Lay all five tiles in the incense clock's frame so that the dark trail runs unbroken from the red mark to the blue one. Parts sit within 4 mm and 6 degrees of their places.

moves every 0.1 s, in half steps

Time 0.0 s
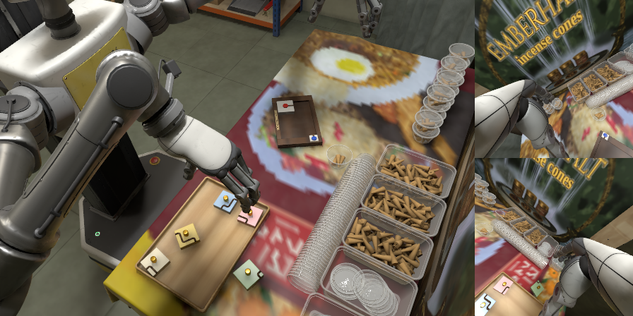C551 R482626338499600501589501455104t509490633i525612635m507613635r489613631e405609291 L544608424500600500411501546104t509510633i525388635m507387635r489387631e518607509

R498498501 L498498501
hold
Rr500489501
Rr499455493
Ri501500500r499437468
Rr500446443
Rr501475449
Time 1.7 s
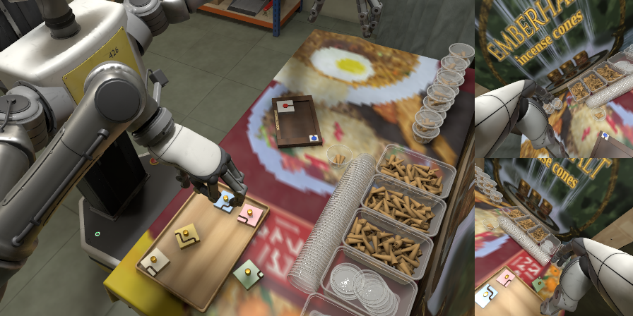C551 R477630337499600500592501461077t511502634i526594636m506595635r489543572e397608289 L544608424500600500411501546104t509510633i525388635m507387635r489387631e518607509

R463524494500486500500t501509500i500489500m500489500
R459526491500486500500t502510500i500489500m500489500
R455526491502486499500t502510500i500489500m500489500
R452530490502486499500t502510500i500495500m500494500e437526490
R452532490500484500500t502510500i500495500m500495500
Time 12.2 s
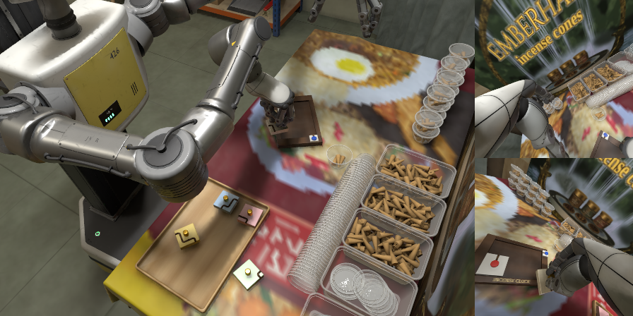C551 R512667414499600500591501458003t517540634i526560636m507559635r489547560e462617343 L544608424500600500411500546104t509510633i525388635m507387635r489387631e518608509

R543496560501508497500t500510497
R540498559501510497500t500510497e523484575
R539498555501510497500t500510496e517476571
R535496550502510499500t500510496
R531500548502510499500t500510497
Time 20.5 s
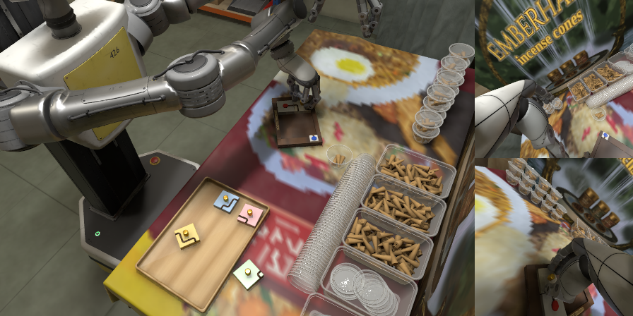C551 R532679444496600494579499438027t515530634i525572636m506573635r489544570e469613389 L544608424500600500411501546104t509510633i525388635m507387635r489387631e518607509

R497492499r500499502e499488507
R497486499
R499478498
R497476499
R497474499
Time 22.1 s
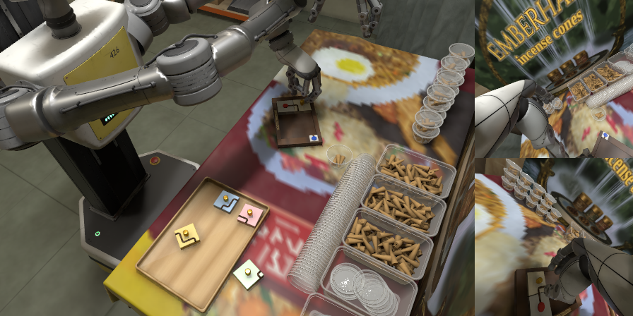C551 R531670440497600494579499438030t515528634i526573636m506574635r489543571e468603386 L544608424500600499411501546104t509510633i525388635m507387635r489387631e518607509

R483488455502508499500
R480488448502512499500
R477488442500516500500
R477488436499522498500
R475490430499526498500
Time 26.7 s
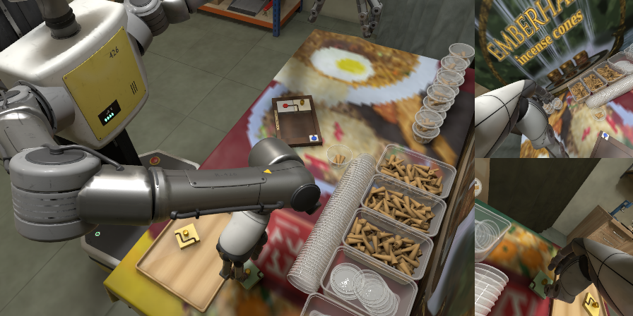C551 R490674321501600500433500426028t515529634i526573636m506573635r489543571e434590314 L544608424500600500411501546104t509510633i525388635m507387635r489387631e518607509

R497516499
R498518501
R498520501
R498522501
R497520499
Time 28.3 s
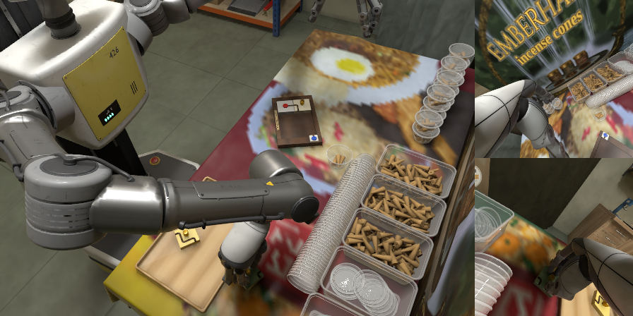C551 R490682321501600500433500426016t516535634i526566635m506568635r489543572e436594314 L544608424500600500411501546104t509510633i525388635m507387635r489387631e518607509

Rt501505500i500495500m500495500
Ri500495500m500495500
Rt501504500i500494500m500495500
Rt501504500i500494500m500495500
Rt500499500i500499500m500495500
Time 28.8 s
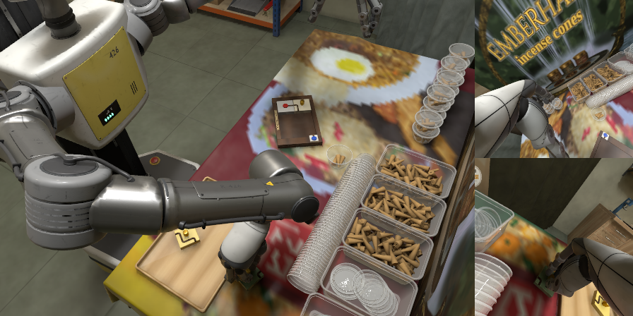C551 R490682321501600500433500426005t517539635i526559636m506561636r489543572e436594314 L544608424500600500411501546104t509510633i525388635m507387635r489387631e518607509

Rt500501500i499498499m500499500
Rt501506498i499496498m500499498r500500499
Rt501511497i499494498m500498498r500500497
Rt501510497
Rt501509498m500497499r500500497
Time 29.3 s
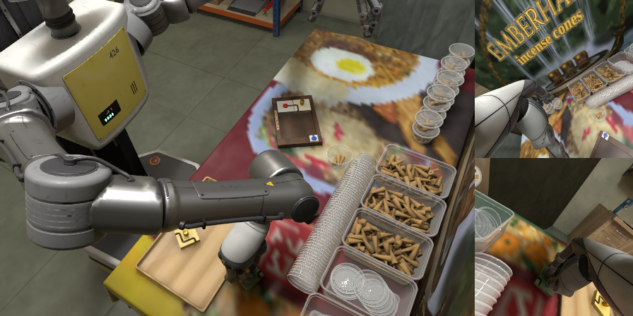C551 R490682321501600500433500426003t517540634i526558636m507561635r489543569e436594314 L544608424500600500411500546104t509510633i525388635m507387635r489387631e518607509

Rt501508497m500496498r500500497
Rt501508497r500500497
Rt501509497r500500497
Rt501509497r500501497
Rt501509497r500501497
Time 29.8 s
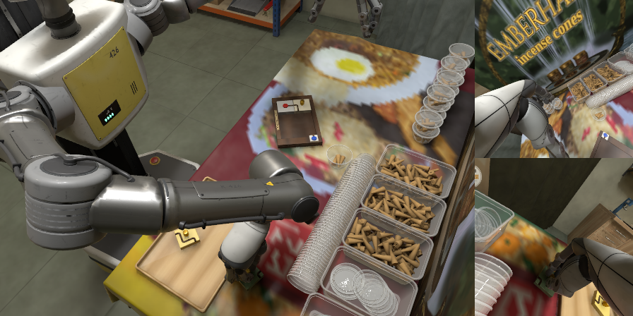C551 R490682321501600500433500426003t517540634i526558636m507560635r489544564e436594314 L544608424500600500411501546104t509510633i525388635m507387635r489387631e518607509

R498496501t501509497r500501497
R498494501
R497488499
R496484500t500509497r500501499
R496480502t500508497
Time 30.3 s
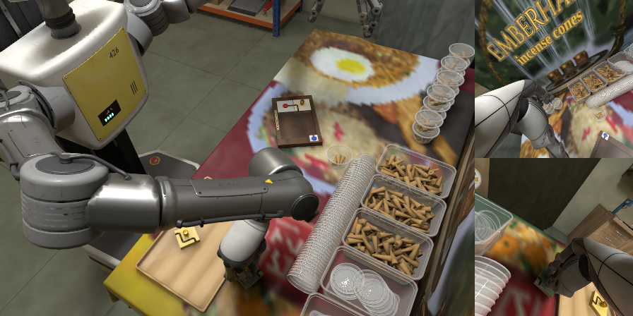C551 R490679321501600500433500426003t517540634i526558636m507560635r489545561e435593314 L544608424500600500411500546104t509510633i525388635m507387635r489387631e518607509

R499476503t500508497r500502499
R500472504t500507498m500497499
R501470506501498502500t500508498
R502468510501494502500t501509497i498494498m500496498
R504466515500490500500t501511497
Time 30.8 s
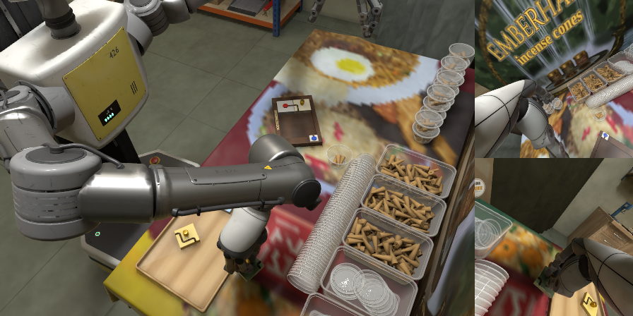C551 R491672323500600500435500424003t517540634i526558636m507560635r489547560e434590315 L544608424500600500411500546104t509510633i525388635m507387635r489387631e518607509

R507468525500486500500t501511497m500495498
R510474533500482500500t501511497i498493498
R512480538500476500500t501511496
R514486544500472500500t501511497e515486524
R516492548500470500500t501511496e515486526
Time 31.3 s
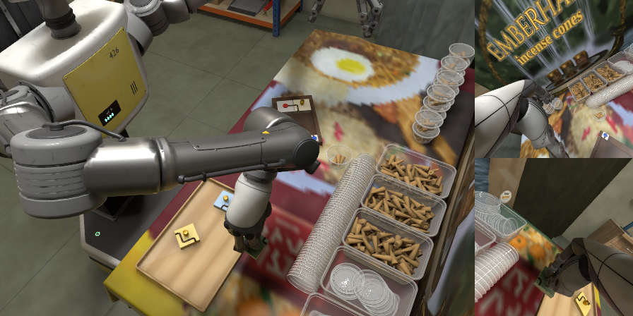C551 R494667331500600500451500413002t517541634i526558636m507560635r489547560e436585319 L544608424500600500411500546104t509510633i525388635m507387635r489387631e518607509

R518496551502466499500t501511496
R516498554502464499500t501511496
R517498556499462498500t501511496
R517498556499462498500t501511496
R518498558500464500500t501511497
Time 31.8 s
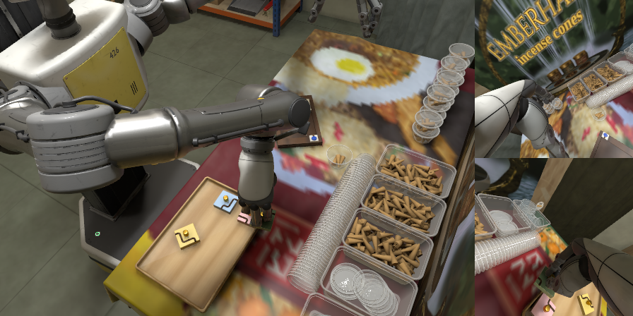C551 R500667347500600500486500401002t517540634i526558636m507560635r489547560e441582326 L544608424500600500411500546104t509510633i525388635m507387635r489387631e518607509

R520498557502464499500t501511497
R521498559502462499500t501511497
R521498560502462499500t501511496
R521498560500464500500t501511496
R520498561499464498500t501511496
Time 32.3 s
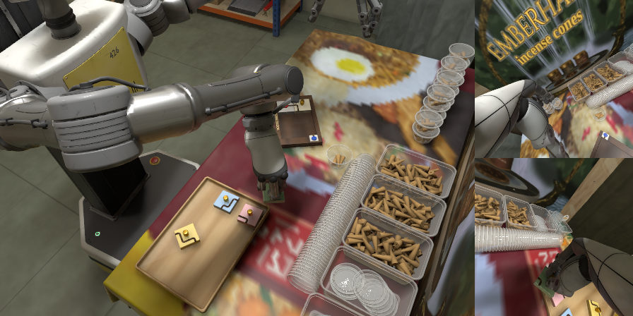C551 R507667364499600500521500402002t517540634i526558636m507560635r489547560e445581333 L544608424500600500411500546104t509510633i525388635m507387635r489387631e518607509

R516498563501462497500t501511497m499495498
R518498562502462499500t501511497
R520498561502464499500t501511497e514496529
R520496561502464499500t501511496e514496527
R517496560501462497500t501511496
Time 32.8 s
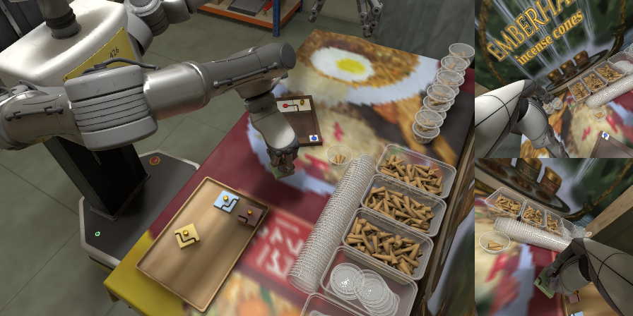C551 R513666381499600501553501415002t517541634i526558636m506560635r489547560e450580341 L544608424500600500411500546104t509510633i525388635m507387635r489387631e518607509

R519498559501462497500t500511496
R521498559502462499500t500510497
R523498558502464499500t500510497
R520498557502464499500t500510497
R518498558502462499500t500511497
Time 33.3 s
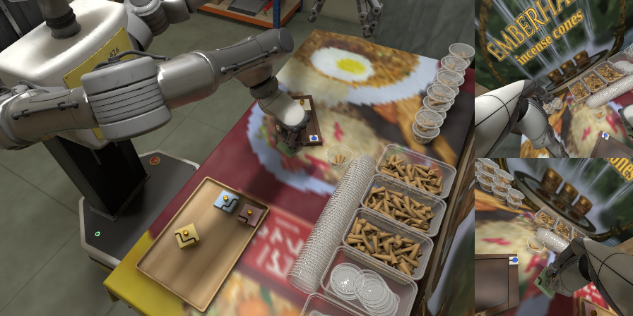C551 R519666397499600500580501439002t517540634i526557636m506560635r489547560e453581346 L544608424500600500411500546104t509510633i525388635m507387635r489387631e518607509

R517498556501462497500t500511496i499494497m500496498
R518498553501464497500t500511496
R518498553502464499500t500511496
R518500551502462499500t500510497
R519500549502462499500t500510497
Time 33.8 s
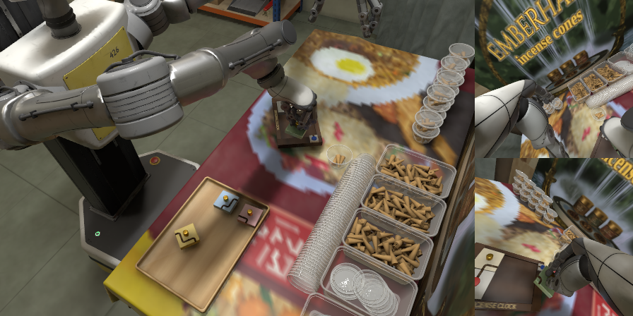C551 R525667412499600500596501471002t517541634i526557635m506560635r489547560e456585350 L544608424500600500411501546104t509510633i525388635m507387635r489387631e518607509

R516498548502464499500t500510497
R515498546502464499500t500510497
R514500544501466497500t500510496m500495497
R513502540501470497500t500510496
R511504537502476499500t500510497
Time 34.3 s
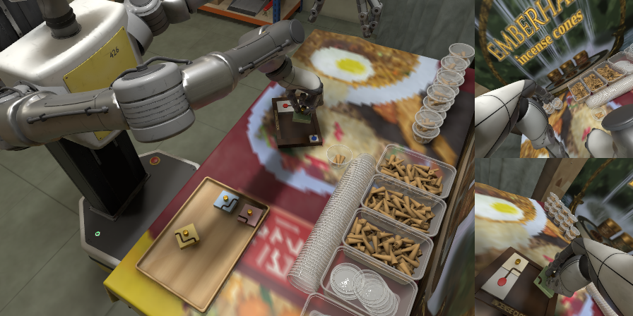C551 R530667424499600499600501502001t517541634i526557635m506560635r489547560e460590353 L544608424500600500411501546104t509510633i525388635m507387635r489387631e518607509

R512506532502480499500t500510497m500495498
R508512529502484499500t500510497
R505516522502488499500t500510496
R504516514502492499500t500510497i498495499
R501516506t500510497
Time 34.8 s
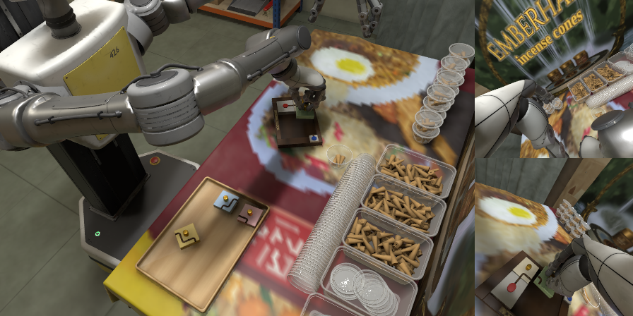C551 R533672431499600500599501514002t517541634i526557636m507560635r489547560e462596356 L544608424500600500411501546104t509510633i525388635m507387635r489387631e518607509

R499514503500498500500t499510497i498495498
R498512501t499510497
R497508499t499510497
R499504498t499510497
Rt499510497
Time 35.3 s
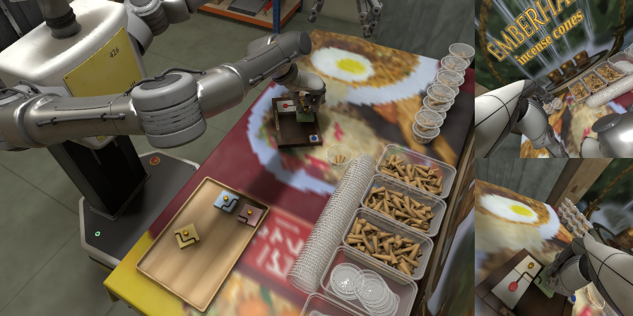C551 R533675431499600500599501514002t517541634i526557636m507560635r489547560e463598356 L544608424500600500411501546104t509510633i525388635m507387635r489387631e518607509

R497498499t499510496
Rt499510496
Rt499510496
Rt499510497
Rt499510497
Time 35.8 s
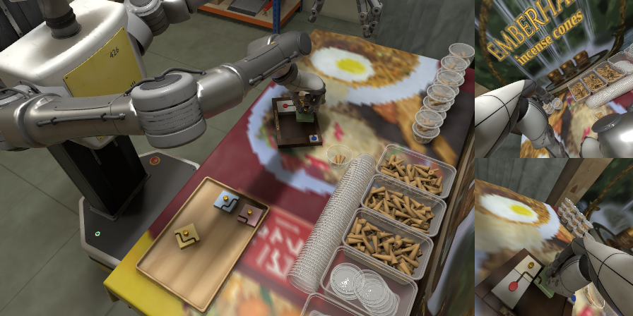C551 R533675431499600500599501514002t517541634i526557636m507560635r489547560e463598356 L544608424500600500411501546104t509510633i525388635m507387635r489387631e518607509

R497498499501498497500t499510497
R496500500501494493500t499510497
R492502501502490490500t499510497
R491504499502488490500t499510497
R493504499503492492500t499510497
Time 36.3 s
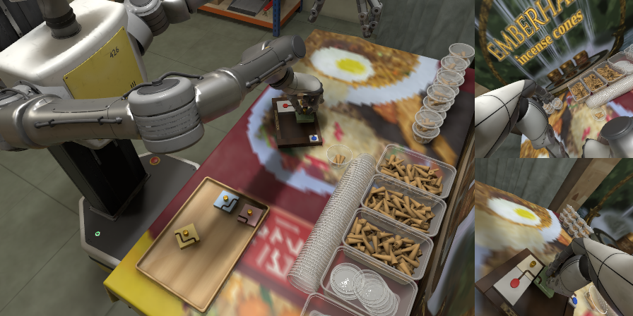C551 R532676431506600502597494522002t517541634i526557636m507560635r489547560e462598354 L544608424500600500411501546104t509510633i525388635m507387635r489387631e518607509

R496506500t499510496
R496506500t499510496
R497506499t499510496
R497506499t499510497
R497504499t499510497
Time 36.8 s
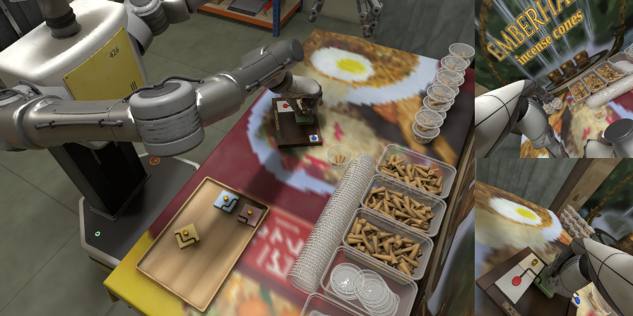C551 R532678431506600502597493522002t517541634i526557636m507560635r489547560e462599353 L544608424500600500411501546104t509510633i525388635m507387635r489387631e518607509

R497502499t499510497
Rt499510497
Rt499510497
Rt499510497
Rt499510497
Rt499510497
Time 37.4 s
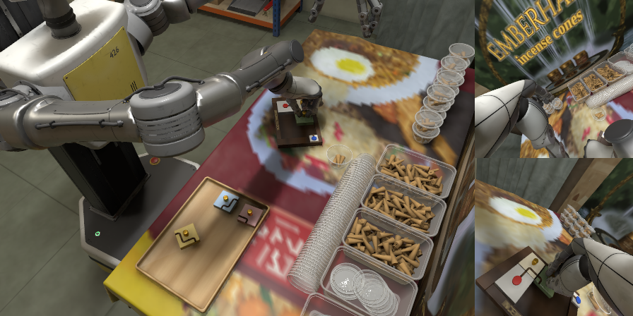C551 R532678431506600502597493522002t517541634i526557636m507560635r489547560e463599353 L544608424500600500411501546104t509510633i525388635m507387635r489387631e518607509

Rt499510497
R498500501t499510496
R499500503500498500500t499510496
R499500503t498510496
Rt498510497
Rt498510497
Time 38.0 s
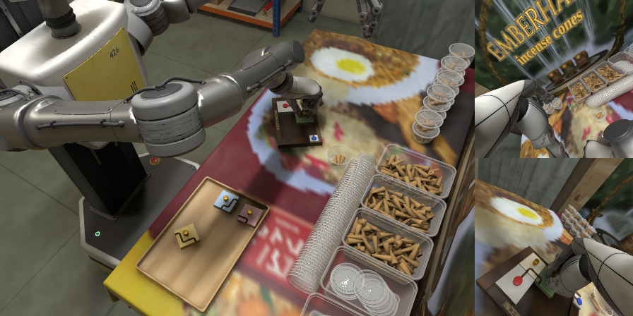C551 R532679431506600502597494523002t517541634i526557636m507560635r489547560e463600353 L544608424500600500411500546104t509510633i525388635m507387635r489387631e518607509

R497498499t498510497
Rt498510497
Rt498510497
Rt498510497
Rt498510497
Rt498510496
R497500499t499505498i499498499m500497498
Rt500499500i500499500m500499500
Ri500501500m500501500
Rt500499500m500501500
Rt500499500i500501500m500501500
Rt500499500i500502500m500502500
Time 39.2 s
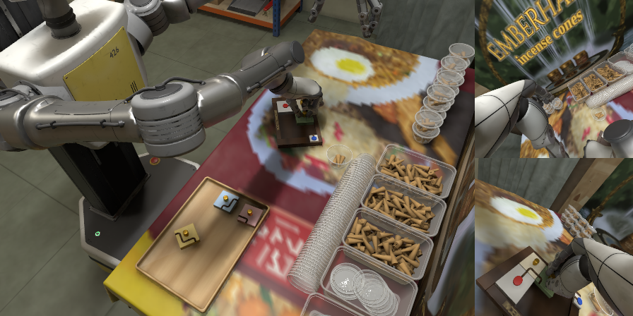C551 R532679431506600502597493523006t517539634i526559636m507562635r489547560e463600353 L544608424500600500411501546104t509510633i525388635m507387635r489387631e518607509

Rt499495500i500506500m500505500
Rt499492500i501513499m500510500r500498505
Rt498489500i499514499m500510500r500497507
Rt498490500i499508500m500505500r500497507
Rt499491500i499502500r500499506
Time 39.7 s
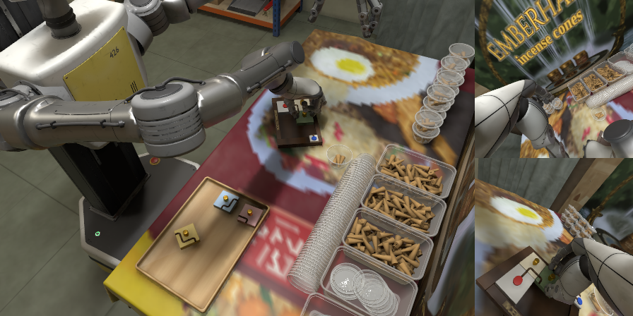C551 R532679431506600502597493523029t515528634i526573635m507573635r489543568e463600353 L544608424500600500411501546104t509510633i525388635m507387635r489387631e518607509

Rt500499500m500499500
R496494500t500502500i500499500
R496490500t501504500r500500501
R497486499
R497480499
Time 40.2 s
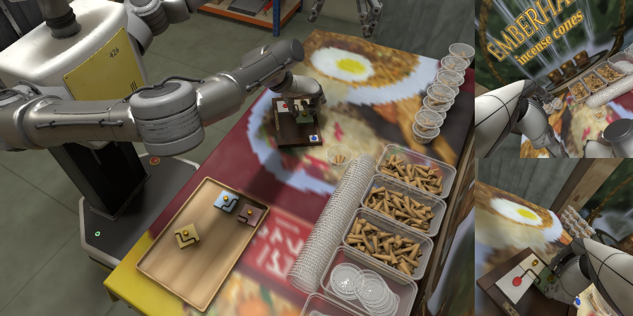C551 R532677431506600502597493523026t515529634i526572635m507572635r489544571e463599353 L544608424500600500411501546104t509510633i525388635m507387635r489387631e518607509

R497476499
R496474500
R497478499
R498482501
R498488501
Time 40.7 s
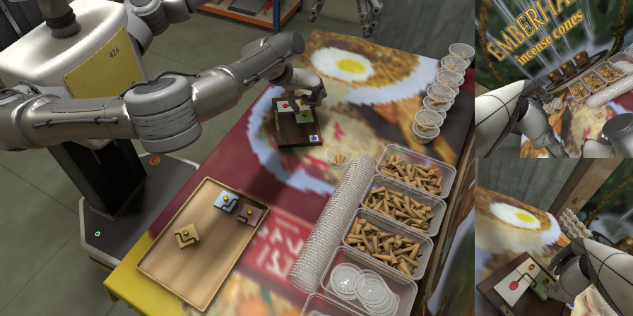C551 R532672432506600502597493523026t515530634i526572635m507572635r489543571e462596353 L544608424500600500411501546104t509510633i525388635m507387635r489387631e518607509

hold
hold
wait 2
R495494493t500498500i500502500m500502500
R491490489
R484486478500502500500
